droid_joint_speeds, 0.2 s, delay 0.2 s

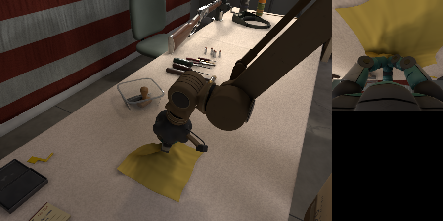R joints -2 42 151 -7 74 -45, 599 -11 794, 27 -11 -95, 65 75 10, 2, tips 0 -11 113, 9 5 114, -10 6 114. Torso joints 29. Camera 347 454 1297, 39 -70 -60, -86 -51 3

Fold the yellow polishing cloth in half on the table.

[0.05, 0.01, 0.28, 0.15, -0.16, -0.69, 1.00, 0.000, 0.000, 0.000, 0.000, 0.000, 0.000, 0.000, 0.000, 0.000, 0.000]
